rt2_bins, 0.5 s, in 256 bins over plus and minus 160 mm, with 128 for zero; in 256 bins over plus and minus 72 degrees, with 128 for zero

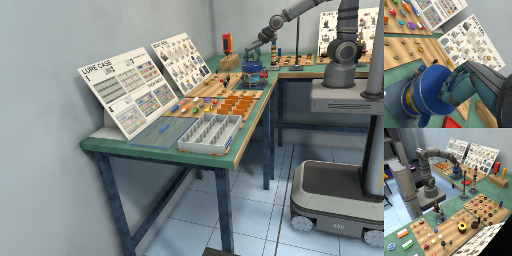R 462 55 918, 8 -3 -100, 98 20 7, 4, tips 16 26 91, 15 48 92, 5 38 53. Base. Camera 167 1428 1223, 40 -82 -42, -91 -39 -11

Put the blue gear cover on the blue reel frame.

0 128 127 122 128 128 131 255 128 128 128 128 128 128 128 128 128 128 128 128
